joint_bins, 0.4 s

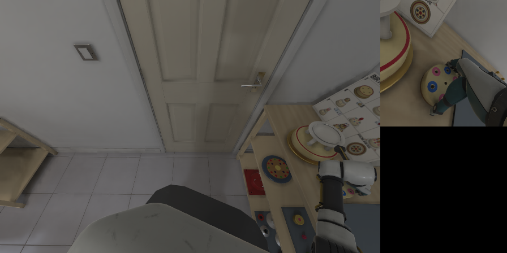R joints 17 27 71 -8 -73 68, 461 -539 27, 0 0 -100, 32 -95 0, 96, tips 15 -19 120, 21 112 121, 4 107 125, -12 105 122, -27 100 104. Torso joints 462. Base. Camera 59 22 696, 55 22 -80, 37 -93 0

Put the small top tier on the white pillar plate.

128 128 130 128 127 128 229 128 144 131 127 118 132 128 124 129 128 128 128 127 129 127 128 128 128 128
